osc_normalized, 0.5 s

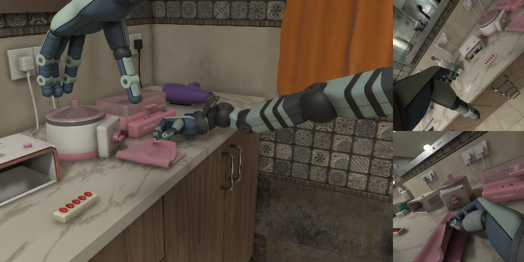R 687 -275 41, 10 95 -28, 99 -9 5, 0, tips 12 33 105, 13 47 106, 5 38 54, -8 36 48. L 491 163 278, 0 0 -100, -100 0 0, 81, tips 13 10 103, 18 -89 104, 3 -89 105, -11 -90 102. Camera 218 477 370, 41 -85 -33, -90 -43 0

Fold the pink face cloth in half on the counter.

[-0.057, -0.052, -0.005, 0.020, 0.001, -0.107, 1.00, 0.000, 0.000, 0.000, 0.000, 0.000, 0.000, 0.000, 0.000, 0.000, 0.000, 0.000, 0.000, -0.002, -0.003, 0.001, 0.000, 0.000, 0.000, -1.00, 0.000, 0.000, 0.000, 0.000, 0.000, 0.000, 0.000, 0.000, 0.000, 0.000, 0.000, 0.000]
